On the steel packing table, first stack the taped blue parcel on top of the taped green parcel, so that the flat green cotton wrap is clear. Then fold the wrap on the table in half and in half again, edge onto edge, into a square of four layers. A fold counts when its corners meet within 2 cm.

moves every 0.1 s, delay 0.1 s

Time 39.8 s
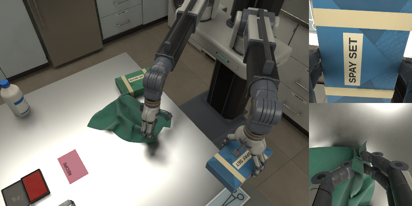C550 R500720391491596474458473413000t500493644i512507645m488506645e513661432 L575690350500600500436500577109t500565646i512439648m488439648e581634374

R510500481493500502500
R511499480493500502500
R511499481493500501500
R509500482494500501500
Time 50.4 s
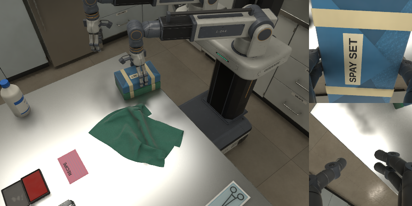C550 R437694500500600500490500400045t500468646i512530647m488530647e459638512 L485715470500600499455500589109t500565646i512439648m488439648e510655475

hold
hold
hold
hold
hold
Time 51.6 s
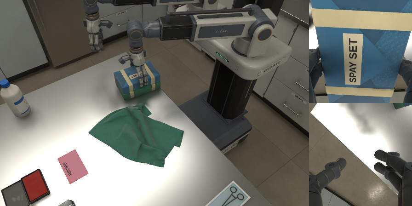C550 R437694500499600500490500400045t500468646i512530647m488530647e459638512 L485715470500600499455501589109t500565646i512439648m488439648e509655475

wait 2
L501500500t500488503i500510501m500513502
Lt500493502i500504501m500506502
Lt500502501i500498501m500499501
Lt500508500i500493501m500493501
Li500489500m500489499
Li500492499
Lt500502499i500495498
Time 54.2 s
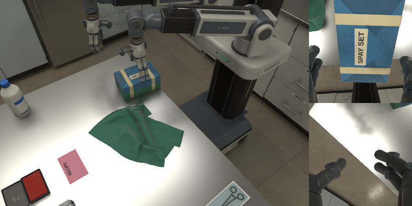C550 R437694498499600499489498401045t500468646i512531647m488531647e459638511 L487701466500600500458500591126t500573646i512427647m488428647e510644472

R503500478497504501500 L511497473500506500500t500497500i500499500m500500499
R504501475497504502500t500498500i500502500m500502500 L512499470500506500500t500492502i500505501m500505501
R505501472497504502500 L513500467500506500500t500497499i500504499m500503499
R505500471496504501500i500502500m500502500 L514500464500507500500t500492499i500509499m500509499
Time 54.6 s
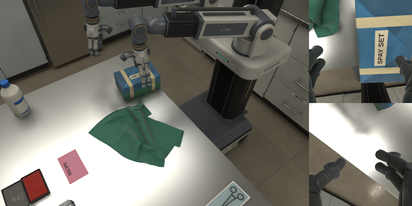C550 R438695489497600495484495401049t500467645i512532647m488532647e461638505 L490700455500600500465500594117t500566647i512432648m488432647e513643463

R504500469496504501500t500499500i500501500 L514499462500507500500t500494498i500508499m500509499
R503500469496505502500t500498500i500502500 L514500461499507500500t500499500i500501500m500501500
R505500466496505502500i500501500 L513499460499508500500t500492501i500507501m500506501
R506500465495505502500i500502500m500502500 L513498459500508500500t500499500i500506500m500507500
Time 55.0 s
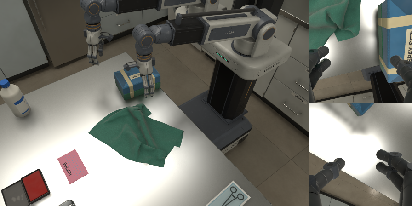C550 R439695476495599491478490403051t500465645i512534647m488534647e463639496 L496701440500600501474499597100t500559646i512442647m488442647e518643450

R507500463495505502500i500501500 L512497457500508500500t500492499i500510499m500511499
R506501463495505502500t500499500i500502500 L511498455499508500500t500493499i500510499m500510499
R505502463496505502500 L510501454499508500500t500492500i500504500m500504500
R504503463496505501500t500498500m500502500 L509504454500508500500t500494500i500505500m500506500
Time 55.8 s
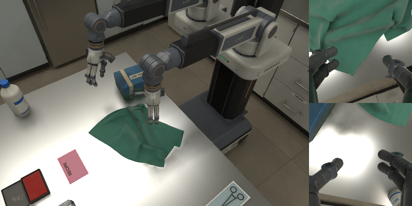C550 R443698445489597480465477409057t500463645i512536646m488537647e468642475 L504703404500600501496499600070t500544646i512457647m488458646e522645419

R507506463496505502500 L508513462499508500500t500496500i500505500m500505500
R507507464495505502500 L507513466499507500500t500495500i500505500m500505500
R506508467495505502500t500499500i500501500 L506513471500506500500i500504500m500505500
R506509470496505502500 L505513476500506500500t500495499m500503500
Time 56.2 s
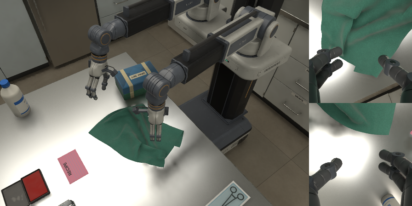C550 R446702430485596476459471413060t500461645i512538646m488538647e472646464 L507709388500600500507500600057t500537646i512464647m488464647e524650405

R505510472496504502500 L504513480500506500500t500498500m500502500
R504510474496504501500 L503515482499506500500t500495499i500504500m500504500
R503511477496504501500 L503516484499505500500t500501500i500501500m500501500
R502511480496504501500 L503514487499505500500t500501500
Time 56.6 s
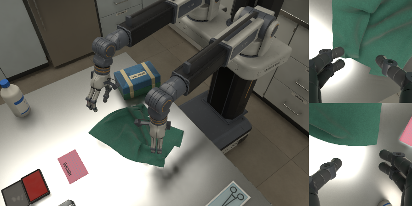C550 R447706417481594472454466418061t500460645i512538646m488538647e475651455 L509715378501600501515499599049t500533645i512467647m488467647e525655397

R501513484496504502500 L502508493
R501514486497504502500 L501502498
R501514489497503501500
R500512492498502501500
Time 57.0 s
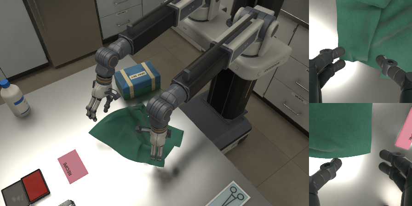C550 R448712410477592469450461422061t500460645i512538646m488538647e477656450 L509720374501600500520500598049t500534645i512467647m488467647e525659394

R500507497498502501500
hold
R501498501
hold
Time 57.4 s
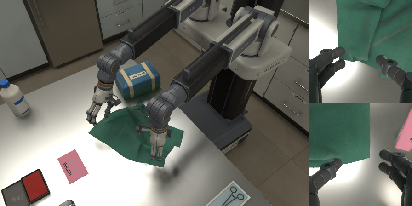C550 R448715407476591467449459425061t500460645i512538646m488538647e478660448 L510719374501600500520500598050t500534645i512467647m488467647e525659394

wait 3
R500498501 L500498502
hold
hold
R500498501
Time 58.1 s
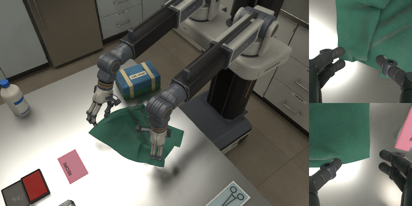C550 R448715407476591467449459425061t500460645i512538646m488538647e478660448 L509719375501600500520500598050t500534645i512467647m488467647e525658394

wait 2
L500505499
L500512498
L501515499
L502514501
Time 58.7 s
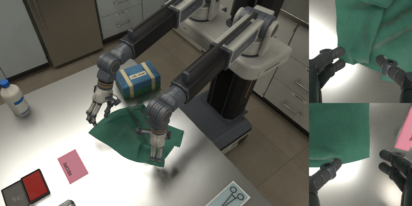C550 R448715407476591467449459425061t500460645i512538646m488538647e478660448 L509723374501600500520500598050t500534645i512467647m488467647e525661393

L501511501
L501508501
hold
hold
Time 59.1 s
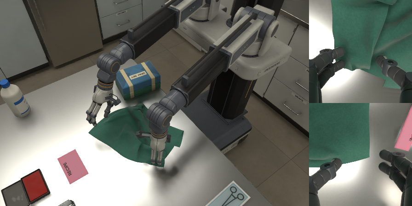C550 R448715407476591467449459425061t500460645i512538646m488538647e478660448 L510727374501600500520500598050t500534645i512467647m488467647e525665393

hold
L500499500
hold
L500500501
L501501501
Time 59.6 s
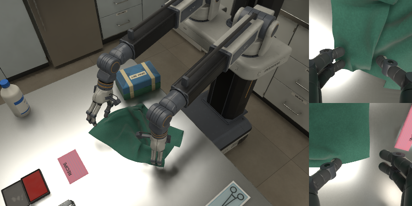C550 R448715407476591467449459425061t500460645i512538646m488538647e478660448 L510728374501600500520500598050t500534645i512467647m488467647e525665393

L500501501
L500501501
L500501501
L501501501
Lt500504500i500495500m500495500
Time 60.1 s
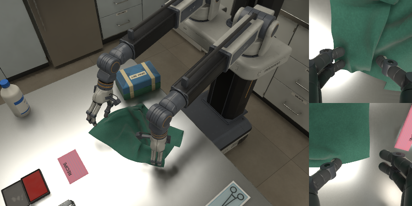C550 R448715407476591467449459425061t500460645i512538646m488538647e478660448 L509728374500600500519500598049t500534645i512467646m488467646e525666393

Lt500507500i500492500m500492500
Lt500508500i500491500m500491500
Lt500507500i500492500m500492500
Lt500507500i500492500m500492500
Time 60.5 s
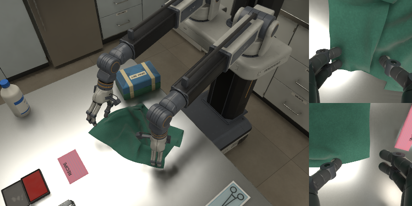C550 R448715407476591467449459425061t500460645i512538646m488538647e478660448 L509729374500600500520500598062t500540645i512461646m488461646e525666393

Lt500511500i500488500m500488500
Lt500510500i500489500m500489500
Lt500508499i500491500m500491500
L501501501501500500500t500506500i500490500m500491500
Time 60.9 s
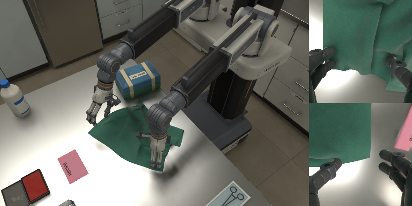C550 R448715407476591467449459425061t500460645i512538646m488538647e478660448 L509729374500600500520500598084t500551645i512450646m488450646e525666394

Lt500507500i500490500m500490500
L501500501t500502500
hold
Lt500503500i500494499m500494499
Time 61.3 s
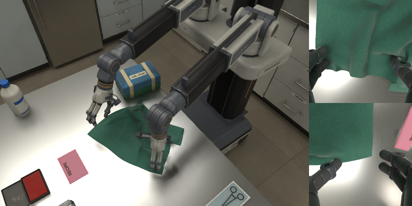C550 R448715407476591467449459425061t500460645i512538646m488538647e478660448 L510729374500600500520500598099t500556645i512440646m488440646e525666393

Lt500507500i500493499m500493499
L501501501t500508500m500495499
Lt500506500i500499500m500501500
L500500501t500508500i500499501m500500501
Lt500509499i500498501m500498501
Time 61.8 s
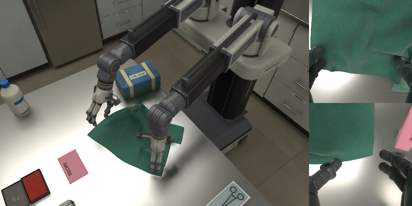C550 R448715407476591467449459425061t500460645i512538646m488538647e478660448 L510729374500600500520499598112t500563645i512434645m488434645e525667393

hold
Li500499501m500499501
Li500500501
Lt500500501i500501501m500501501
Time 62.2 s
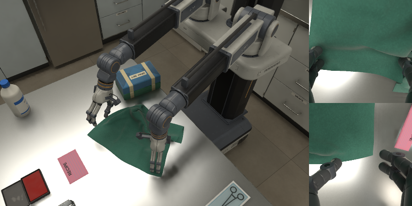C550 R448715407476591467449459425061t500460645i512538646m488538647e478660448 L509729374500600500520500598123t500572644i512432646m488432646e525667393

Lt500497501m500502501
Lt500492502i500504501m500505501
Lt500488503i500507502m500508502
Lt500486503i500509502m500510502
Lt500489502
Lt500494501i500505501m500504501
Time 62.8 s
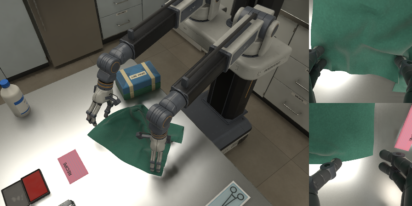C550 R448715407476591467449459425061t500460645i512538646m488538647e478660448 L509728374500600500520500598111t500564647i512436648m488436647e525666393

hold
Li500502500
L500498501t500501499i500501499m500500499
L501496501i500500499
L501493500t500499500i500502500m500502500
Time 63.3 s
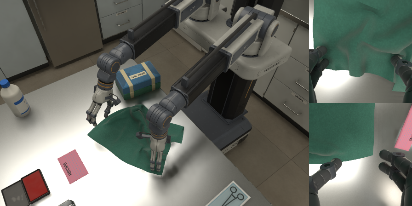C550 R448715407476591467449459425061t500460645i512538646m488538647e478660448 L509728374500600500520500598103t500559647i512439648m488439648e525666393

L501492498t500490501i500508501m500508501
L500493494t500487501i500511501m500511501
L499496491t500501499i500500499m500500499
L498498489t500498498i500504498m500504498
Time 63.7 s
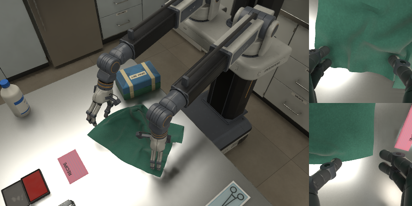C550 R448715407476591467449459425061t500460645i512538646m488538647e478660448 L509726373500600500520499598090t500552647i512445648m488445648e525664392

L497499488t500497498i500508498m500507498
L497499489t500493499i500510499m500510499
L498500493t500492499i500505500m500505500
L500501497t500499500i500505500m500505500
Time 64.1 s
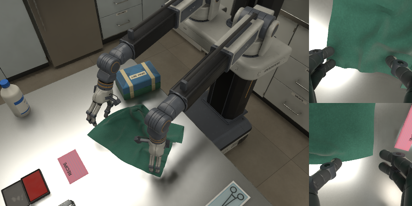C550 R448715407476591467449459425061t500460645i512538646m488538647e478660448 L508726368501600501520499598080t500549646i512452646m488452646e523664387

L501502499
L501502500t500501500m500503500
L501501501t500498500
Lt500496500
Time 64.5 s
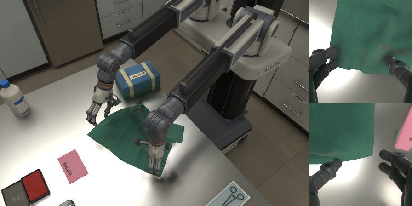C550 R448715407476591467449459425061t500460645i512538646m488538647e478660448 L508727367501600501520499598074t500547646i512457646m488457646e523665386

Li500504500m500504500
Lt500493500i500507500m500507500
Lt500499500i500500501m500500501
L500499501i500498500m500498500
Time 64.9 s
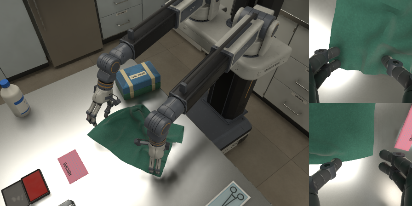C550 R448715407476591467449459425061t500460645i512538646m488538647e478660448 L508728367500600500520499598064t500542646i512461646m488461646e523666386

L500501501
L500502501i500498500
L501502501t500501500m500499500
L501502501
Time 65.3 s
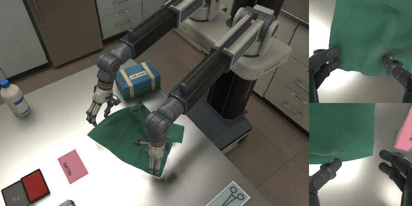C550 R448715407476591467449459425061t500460645i512538646m488538647e478660448 L508728367500600500520500598068t500543646i512458646m488458646e523666386

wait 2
Lm500499500
Lt500498500i500502500m500502500
Lt500492499i500506500m500506500
Lt500487499i500510500m500510500
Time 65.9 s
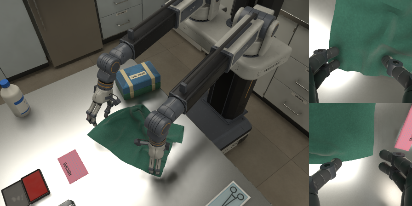C550 R448715407476591467449459425061t500460645i512538646m488538647e478660448 L508729367500600500520500598067t500543645i512458646m488459646e523666387

Lt500485498i500512499m500512499
Lt500487498i500512499m500512499
Lt500491499i500510499m500510499
L501501501t500492499i500509499m500509499
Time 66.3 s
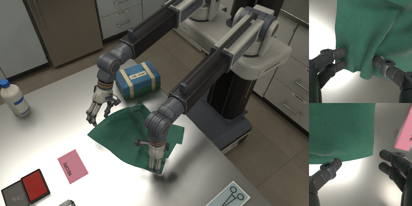C550 R448715407476591467449459425061t500460645i512538646m488538647e478660448 L508729367500600500520500598039t500527643i512471645m488471645e523666387

Lt500496500i500506500m500505500
L501501501t500499501i500503501m500503501
Lt500501501
L501502501t500502501
Lm500500501
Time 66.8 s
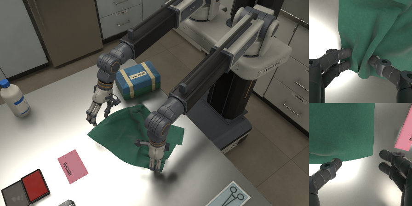C550 R448715407476591467449459425061t500460645i512538646m488538647e478660448 L508729366500600500520500598028t500523644i512478645m488478645e523667386

L501502501t500502501i500499501m500499501
Lt500503501i500498501m500498501
L501501502t500501501i500499501m500499501
Lt500496499i500503500m500503500
Lt500491498i500506499m500506499
L500502501t500491498i500507499m500507499
Lt500491498i500507499m500507499
Lt500493498i500506499m500506499
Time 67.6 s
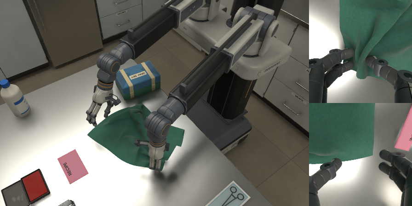C550 R448715407476591467449459425061t500460645i512538646m488538647e478660448 L508729367500600500520500598016t500516643i512483644m488483644e523667386

Lt500494498i500506499m500505499
L501501501t500495499m500505500
Lt500496499i500504500m500504500
Lt500496500m500503500
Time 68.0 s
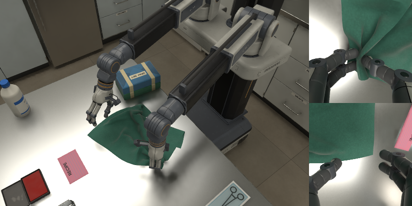C550 R448715407476591467449459425061t500460645i512538646m488538647e478660448 L508729367500600500520500598003t500509641i512489643m488490643e523667386

L501501501i500503500m500502500
Lt500498500i500502500
Lt500500501i500501501m500500501
Lt500501501i500499501m500499501
Lt500503502i500498502m500497502
L501502501
Lt500504502i500497502m500497502
Lm500497502
Lt500502501i500499501m500498501
L501503501t500498499i500502500m500501500
Lt500494498i500505499m500504499
hold
Lt500493498i500505499m500504499
Lm500504499
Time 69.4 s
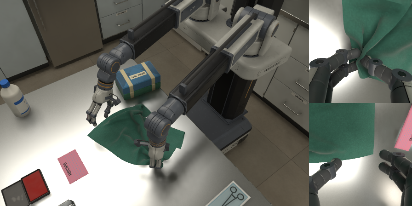C550 R448715407476591467449459425061t500460645i512538646m488538647e478660448 L508729367500600500520500598000t500508643i512492644m488493644e523667386

Li500505499
Lt500493497i500506498m500505498
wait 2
L501499501
L501498501
L501496501
L501493501
L500491501
